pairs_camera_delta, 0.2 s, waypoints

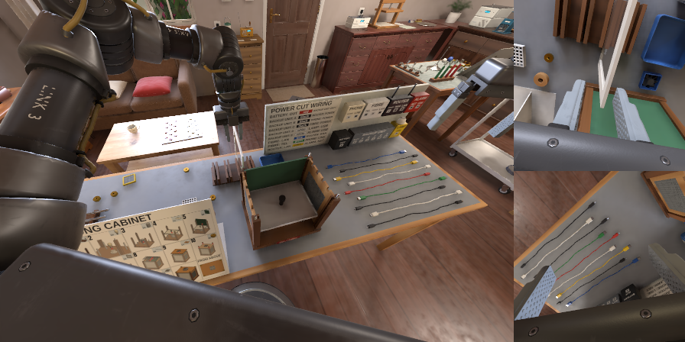R 450 -95 368, 0 64 77, -98 -16 13, 110. L -84 -128 643, 1 65 76, 97 -19 16, 34. Base. Head 12 50. Camera 1454, 0 -64 -77

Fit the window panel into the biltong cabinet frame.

R: position x=+0 y=+0 z=+0 | L: position x=-7 y=-27 z=+37 rotation rx=+0.6 ry=-0.1 rz=+0.1 | base forward=+0 left=+0 turn_left=+0.0
